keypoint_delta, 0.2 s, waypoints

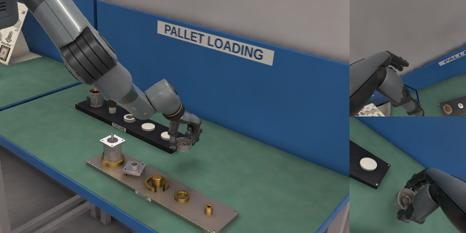R 56 684 1193, 0 100 0, 75 0 67, 49, tips 17 14 124, 26 79 124, 6 79 124, -14 42 57. L -241 122 1571, 0 100 0, -47 0 -88, 96, tips 17 13 122, 29 -106 123, 6 -107 125, -18 -107 121. Camera 769, 2 45 89, 100 -5 0

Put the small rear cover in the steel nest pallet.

R516500467510500510489500490t501514499i499495499m500492498r500499500 L500500500
